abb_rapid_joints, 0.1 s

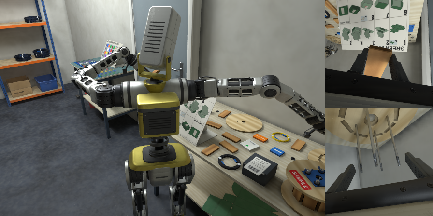R joints 65 116 -138 51 104 -7 58, -134 -884 936, -18 -73 -66, 97 -24 0, 110. L joints 89 36 -67 103 111 -70 -22, 420 -6 1161, 0 -71 -71, 100 0 0, 45. Torso joints 443. Base. Camera -932 86 1620, 88 -11 -46, -13 -99 -2
T_ROB_R: MoveAbsJ [64.6,116.3,-138.3,51.3,103.7,-7.4,58.2], vmax, fine, tool0;
T_ROB_R: g_MoveTo 110.0;
T_ROB_L: MoveAbsJ [88.9,35.8,-67.1,103.1,110.9,-69.8,-21.6], vmax, fine, tool0;
T_ROB_L: g_MoveTo 45.2;
Set_torso [443.4];
Set_base [0.0,0.0,0.0];

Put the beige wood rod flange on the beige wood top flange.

T_ROB_R: MoveAbsJ [74.2,116.1,-141.5,45.7,102.4,-9.7,53.8], vmax, fine, tool0;
T_ROB_L: MoveAbsJ [89.0,35.8,-67.0,103.1,111.0,-69.9,-21.6], vmax, fine, tool0;
T_ROB_L: g_MoveTo 35.4;
Set_torso [442.0];
